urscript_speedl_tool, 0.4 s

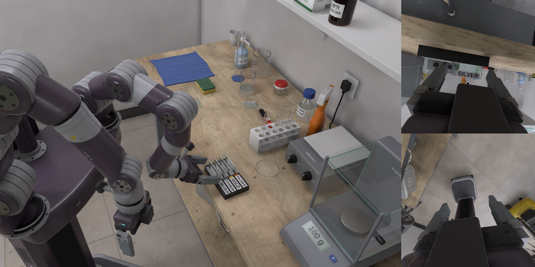R -158 787 503, 0 100 0, -31 0 -95, 94. L 32 959 872, 77 50 39, -45 -1 89, 94. Base. Camera 1004, 0 67 74, 100 0 0

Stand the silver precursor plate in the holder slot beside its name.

speedl(in_tool([0.000, 0.000, 0.000, 0.00, 0.00, 0.00]), a=5) # right
rq_move(0) # right
speedl(in_tool([-0.017, 0.001, -0.028, 0.00, 0.00, 0.00]), a=5) # left
rq_move(1) # left
set_base([0.000, 0.000, 0.000])
